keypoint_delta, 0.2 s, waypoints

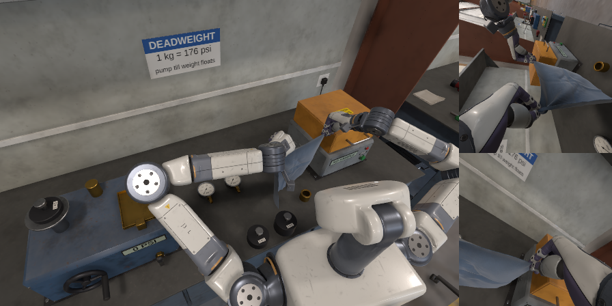R 394 636 734, -15 97 20, -34 -24 91, 0, tips 15 47 125, 23 55 127, 3 44 124, -13 47 122, -28 49 109. L 168 619 615, -23 76 61, -83 17 -53, 0, tips 14 -49 122, 23 -52 126, 5 -45 124, -13 -47 121, -27 -49 109. Base. Camera 1854, 1 72 70, 100 -1 0

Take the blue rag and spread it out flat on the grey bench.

R502499495514500510514500510t506539478i495472487m503492495r500501500l500501500 L495518497507499505508499503t506470481i495526487m500509495r500500500l500499500 B500500500
